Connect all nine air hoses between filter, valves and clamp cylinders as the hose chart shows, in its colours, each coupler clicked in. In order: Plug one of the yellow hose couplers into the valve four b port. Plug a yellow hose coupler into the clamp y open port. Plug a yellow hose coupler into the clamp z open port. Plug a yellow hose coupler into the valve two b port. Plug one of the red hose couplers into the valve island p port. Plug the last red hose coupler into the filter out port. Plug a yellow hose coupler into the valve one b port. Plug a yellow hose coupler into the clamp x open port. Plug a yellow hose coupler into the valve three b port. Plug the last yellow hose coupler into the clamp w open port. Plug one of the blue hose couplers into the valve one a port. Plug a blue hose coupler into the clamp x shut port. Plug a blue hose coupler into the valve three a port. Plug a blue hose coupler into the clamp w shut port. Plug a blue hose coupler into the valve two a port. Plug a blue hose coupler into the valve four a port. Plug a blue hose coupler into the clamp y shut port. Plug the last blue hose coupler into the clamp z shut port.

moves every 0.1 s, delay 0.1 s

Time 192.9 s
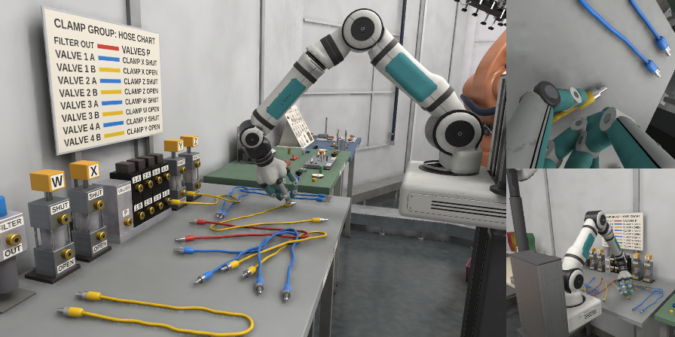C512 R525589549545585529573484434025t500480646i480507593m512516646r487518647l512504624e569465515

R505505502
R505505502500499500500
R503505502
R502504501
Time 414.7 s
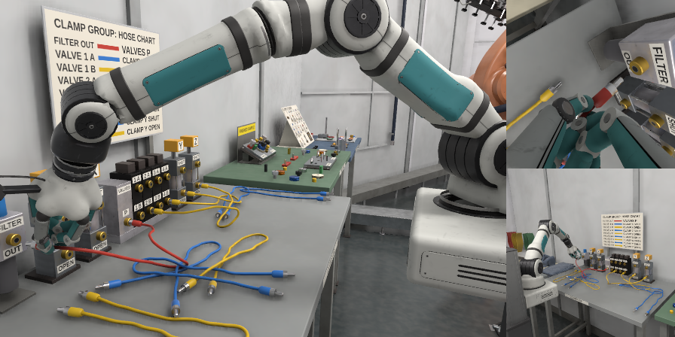C512 R414565402459588523523485596015t500491648i480507593m516522647r494510648l512504624e534476409

R498499501
hold
R501498501
hold
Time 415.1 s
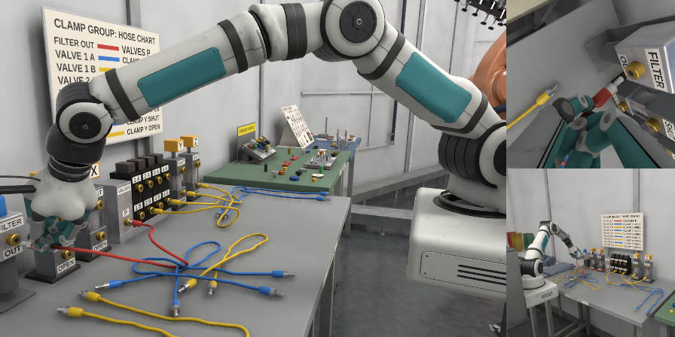C512 R413565402459588524523485596015t500492648i480507593m516522647r494510648l512504624e533477409

hold
hold
hold
hold
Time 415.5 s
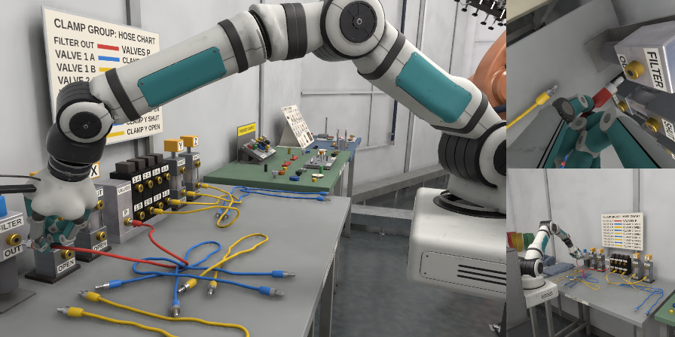C512 R413565402459588524523485596015t500492648i480507593m516522647r494510648l512504624e533477409

hold
hold
hold
hold
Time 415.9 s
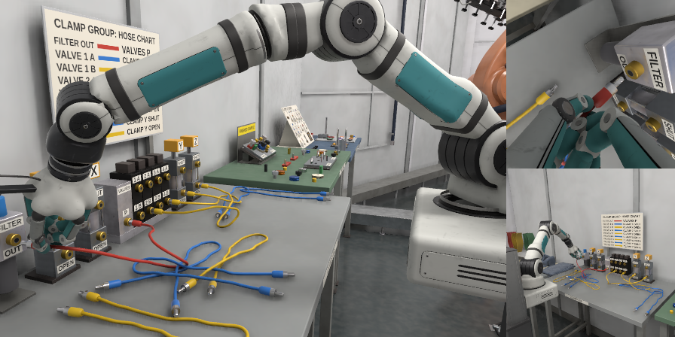C512 R413565402459588524523485596015t500492648i480507593m516522647r494510648l512504624e533477409

hold
hold
hold
hold
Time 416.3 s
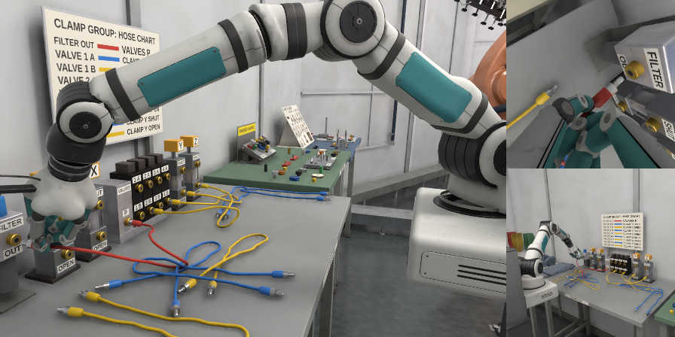C512 R413565402459588524523485596015t500492648i480507593m516522647r494510648l512504624e533477409

hold
hold
hold
hold
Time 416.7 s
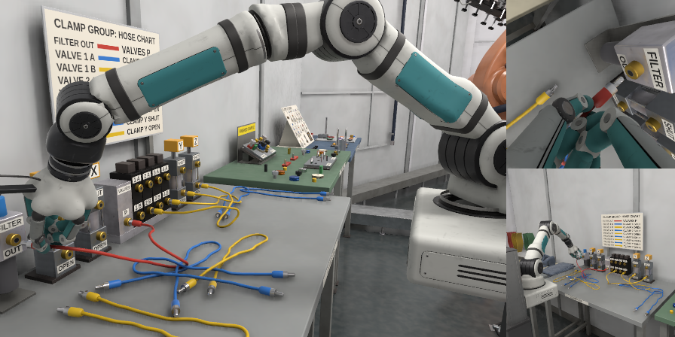C512 R413565402459588524523485596015t500492648i480507593m516522647r494510648l512504624e533477409

hold
hold
hold
hold
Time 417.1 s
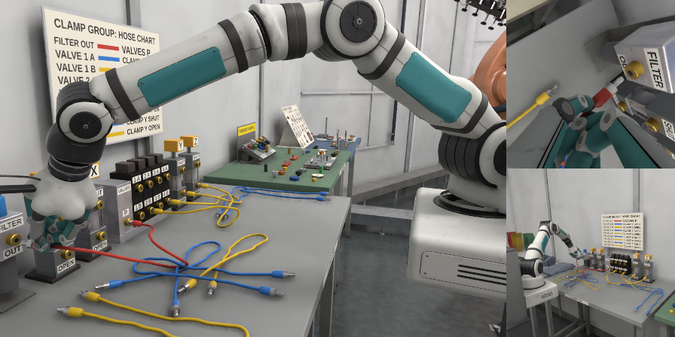C512 R413565402459588524523485596015t500492648i480507593m516522647r494510648l512504624e533477409

hold
hold
hold
hold
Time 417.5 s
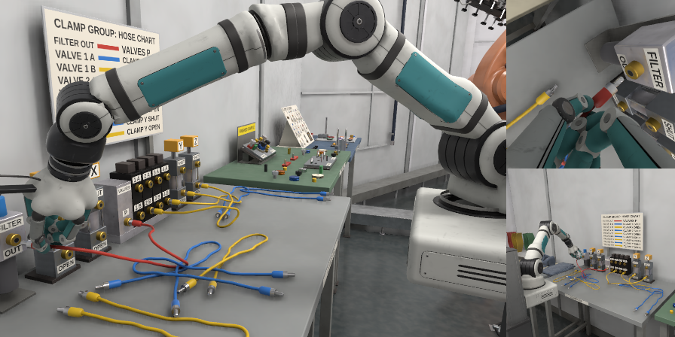C512 R413565402459588524523485596015t500492648i480507593m516522647r494510648l512504624e533477409

hold
hold
hold
hold
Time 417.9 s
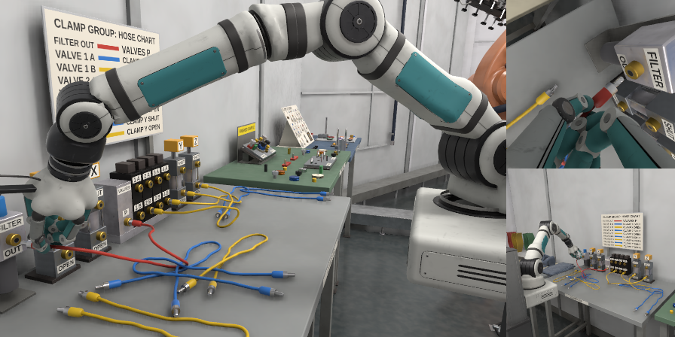C512 R413565402459588524523485596015t500492648i480507593m516522647r494510648l512504624e533477409

hold
hold
hold
hold
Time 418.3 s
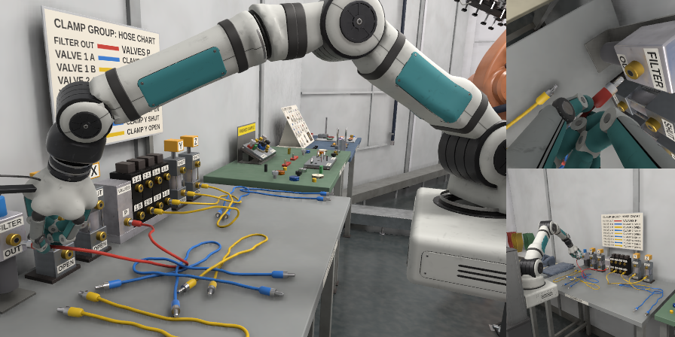C512 R413565402459588524523485596015t500492648i480507593m516522647r494510648l512504624e533477409

hold
hold
hold
R501498500499502499500
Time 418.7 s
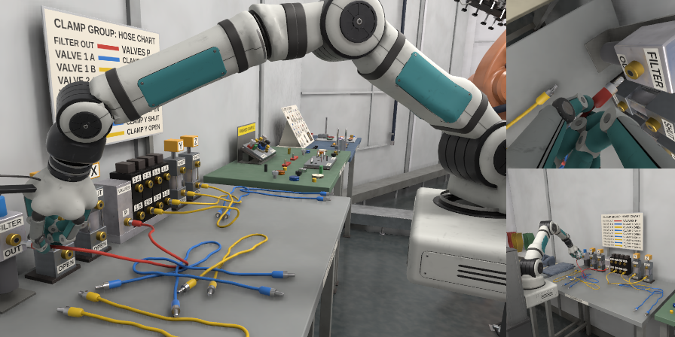C512 R413565402459588524523485596015t500492648i480507593m516522647r494510648l512504624e533477409

R500497500499503498500
R499497500499505497500
R498497500499506496500
R498497499499505497500
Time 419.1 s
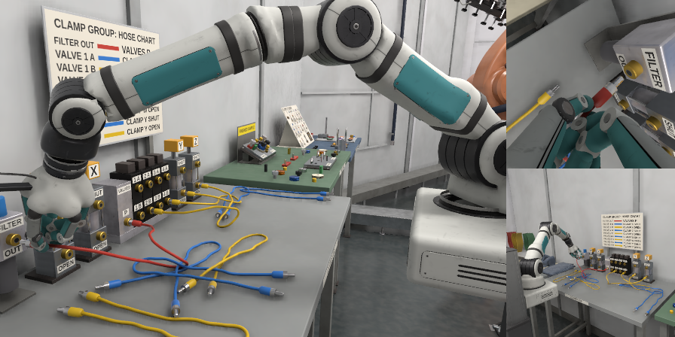C512 R412564402464590524528485595015t500492648i480507593m516522647r494511648l512504624e531481408

R498497500500504498500
R499497501500502499500
R500499501500501499500
hold
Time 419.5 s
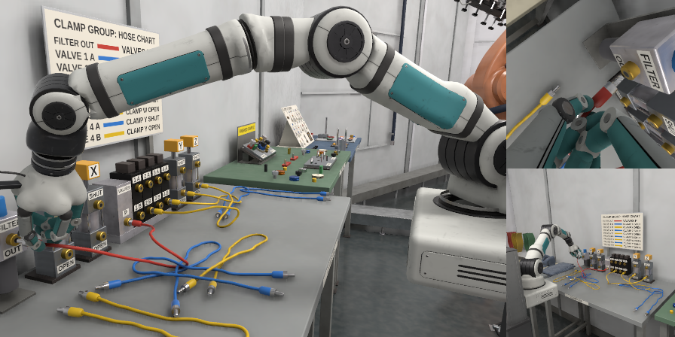C512 R411564402468591526532485594016t500492648i480507593m516522647r494511648l512504624e529484408

R501498500
hold
hold
hold
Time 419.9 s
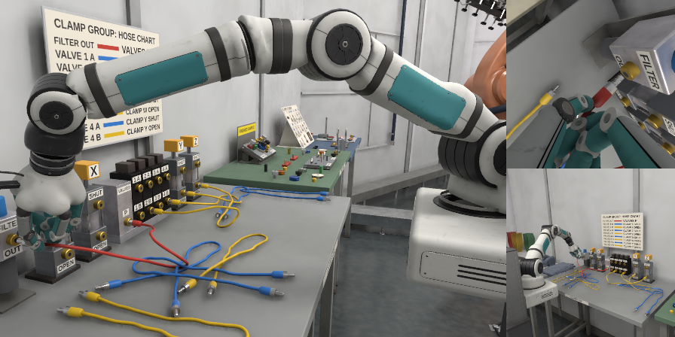C512 R411564402468591526532485593016t500492648i480507593m516522647r494511648l512504624e528485408

hold
R501499501
R501500502
R501500503
R501500503
R501500503
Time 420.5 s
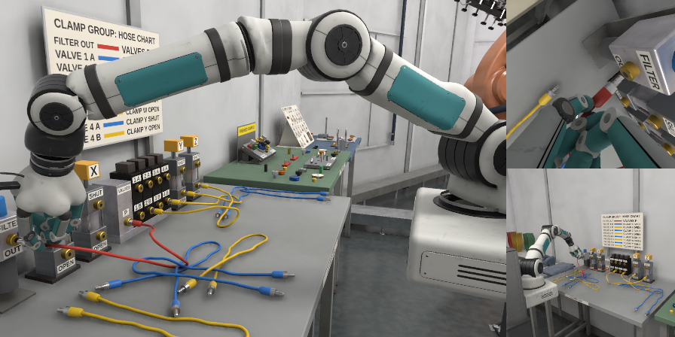C512 R410564403468591526532485594016t500492648i480507593m516522647r494511648l512504624e528485408

R501500502
hold
hold
hold
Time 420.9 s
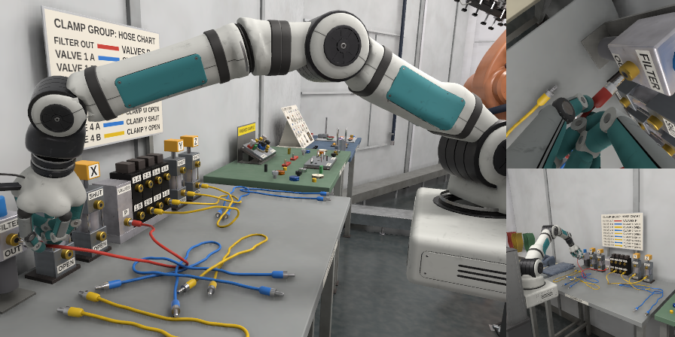C512 R410565403468591526532485594016t500492648i480507593m516522647r494511648l512504624e528485408

R501498501
R500498500
R500498500
R500498500
R499498501
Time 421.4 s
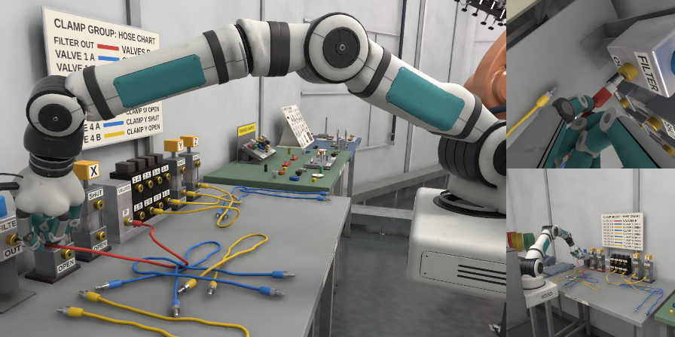C512 R409564403468591526532485593016t500492648i480507593m516522647r494511648l512504624e528486408

R499498501
R499498502
R498498502
hold
